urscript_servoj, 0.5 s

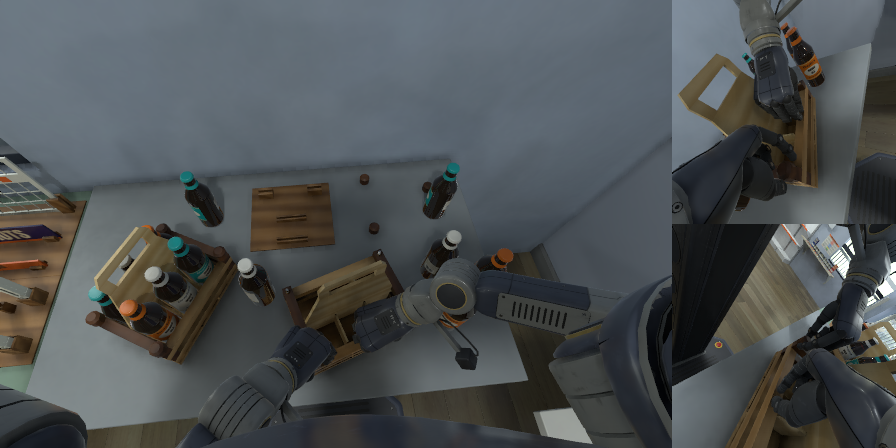R joints 78 55 -140 112 69 -42 -71, 218 -92 87, 12 5 -99, -33 94 1, 0, tips 17 36 124, 16 57 125, 6 44 74, -9 40 66, -21 39 59. L joints -22 -45 -22 122 -15 -43 -2, 181 25 109, 0 0 -100, -75 66 0, 7, tips -2 -32 124, 31 -63 126, 6 -44 72, -10 -41 64, -22 -41 58. Torso joints 748. Base. Head -6 60. Camera 96 -7 773, 50 -5 -87, -10 -99 0
servoj([1.3693, 0.9535, -2.4399, 1.9469, 1.2093, -0.7380, -1.2377]) # right
rq_move(255) # right
set_thumb([0.017, 0.036, 0.124]) # right
set_index([0.016, 0.057, 0.125]) # right
set_middle([0.006, 0.044, 0.074]) # right
set_ring([-0.009, 0.040, 0.066]) # right
set_little([-0.021, 0.039, 0.059]) # right
servoj([-0.3829, -0.7825, -0.3783, 2.1374, -0.2535, -0.7526, -0.0276]) # left
rq_move(237) # left
set_thumb([-0.002, -0.032, 0.124]) # left
set_index([0.031, -0.063, 0.126]) # left
set_middle([0.006, -0.044, 0.072]) # left
set_ring([-0.010, -0.041, 0.064]) # left
set_little([-0.022, -0.041, 0.058]) # left
set_torso([0.748])
set_base([0.000, 0.000, 0.0000])
set_head([-0.1003, 1.0496])

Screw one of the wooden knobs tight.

servoj([1.3694, 0.9487, -2.4469, 1.9252, 1.2069, -0.7325, -1.2474]) # right
rq_move(247) # right
set_thumb([0.019, 0.034, 0.125]) # right
set_index([0.015, 0.060, 0.126]) # right
set_ring([-0.009, 0.040, 0.067]) # right
servoj([-0.3826, -0.7808, -0.3800, 2.1386, -0.2531, -0.7566, -0.0278]) # left
rq_move(231) # left
set_thumb([0.015, -0.032, 0.123]) # left
set_index([0.015, -0.062, 0.125]) # left
set_middle([0.006, -0.044, 0.071]) # left
set_little([-0.021, -0.041, 0.057]) # left
set_head([-0.1016, 1.0489])
